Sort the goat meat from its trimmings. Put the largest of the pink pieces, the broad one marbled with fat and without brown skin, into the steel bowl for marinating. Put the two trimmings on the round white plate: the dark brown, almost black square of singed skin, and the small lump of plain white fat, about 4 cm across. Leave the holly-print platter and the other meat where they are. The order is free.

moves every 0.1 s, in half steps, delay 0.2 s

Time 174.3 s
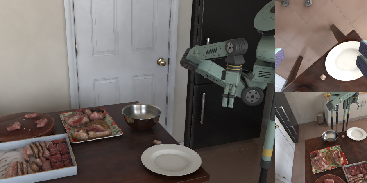C521 R603638584500600500458500409120e570610661

hold
R483504514502508502500
R454510536504522504495
R437516552503534506500
R432518558503536508496
R434518556503536510500
R437516550503536510500
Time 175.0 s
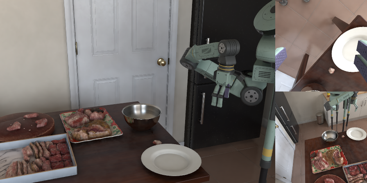C521 R592641593496600503440500420113e572612673

R433516550503538510500
R431516551503538510495
R431518551503536510500
R431520551501534512496
R431518551501534512500
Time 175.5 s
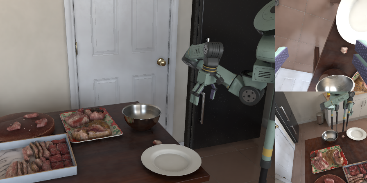C521 R574646607489599508416495445108e577614688

R431514551501536512500
R431514551501536512497
R433514552499536514495
R434514554499536514500
R434516554499534514500e515512528
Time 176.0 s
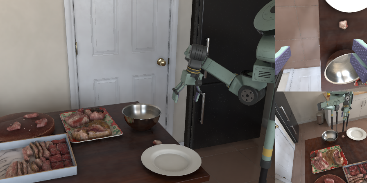C521 R556650621482598512404485475101e583616699

R430518553497536514500
R429520551497536514495
R428518553496536516500
R428516555496534516496
R428514555496534516500
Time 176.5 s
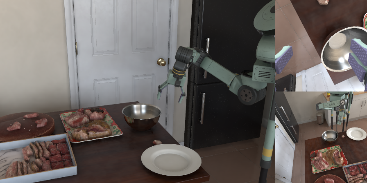C521 R537655635475595517404474508096e587619706

R424518553496534516500
R429518549494532518500e501518510
R431516549494534518495
R435514552492534517500
R433514552492534517496
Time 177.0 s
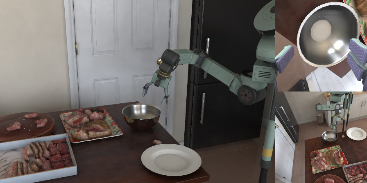C521 R519659650469592522415463538091e588622709

R434514554492532517500
R432514554492532519500
R430514555492534519500
R431514551492532519495
R429516549490532519500
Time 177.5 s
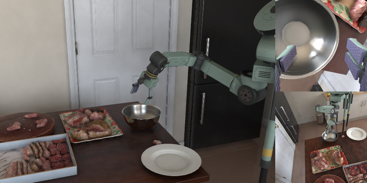C521 R501663664462589526438455564087e588626710

R429516547490530519496e484528494
R427520549490532521500
R431520548490530521500
R431518549490530521500
R433516550488530521495
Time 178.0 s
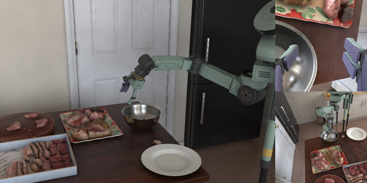C521 R482668678456585530467454582080e584632708

R431516549488530521500
R433514548488528521496
R429514549488530523500
R429516549488528523500
R429524549486528523500
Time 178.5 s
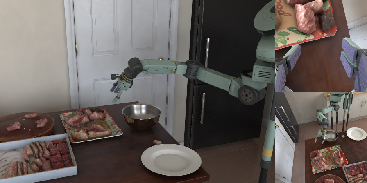C521 R464672692450580534500461592073e578638703

R429532551486528523497
R440540542488524521500
R455542530492516515500
R474532516495510510500
R489514505
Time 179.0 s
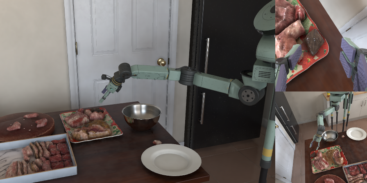C521 R448681705446575537526473593070e571645694

hold
hold
hold
R498502498
R496506498
R488526499
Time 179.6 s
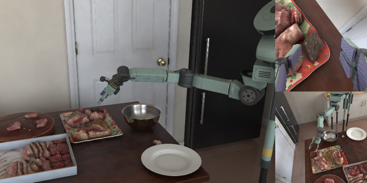C521 R447683706445574538528474592070e570646693

R480550500498500498500
R476566502498502496500
R478566500498502496500
R486558501
R492548499500500500487
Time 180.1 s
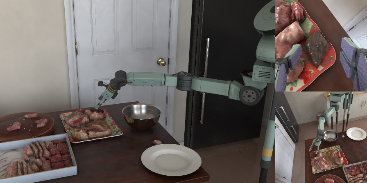C521 R443694706447576537529475592070e565651682

hold
R498510496500498500475
hold
R500502500
R500504498500500500490
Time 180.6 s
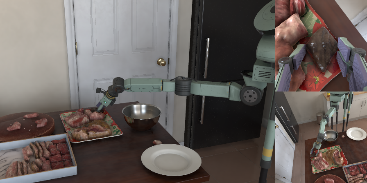C521 R441700706446576537528475593052e565654680

R500504500500500500490
R500504500498502500490
R500504500498502498490
R500504500498500498490
R500504500500500500490
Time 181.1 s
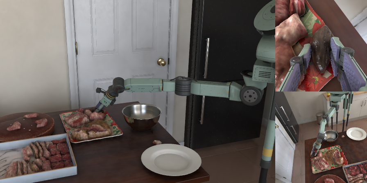C521 R441700706447576537529475592032e564654679

R500504502500500500490
R500504502500500500490
R500504502498500500490
R502504504498500500491
R500504502500500500492
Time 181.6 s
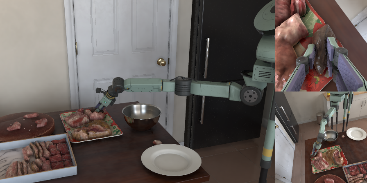C521 R441700706447576537528474592017e564654679

hold
R500504502
R502486502
R504456502
R506432503
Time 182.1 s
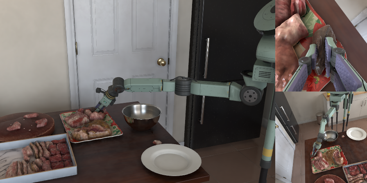C521 R441700706447576537528475593013e565653680

R508420503
R506442505500500500490
R502474502
hold
R498500498500500500496
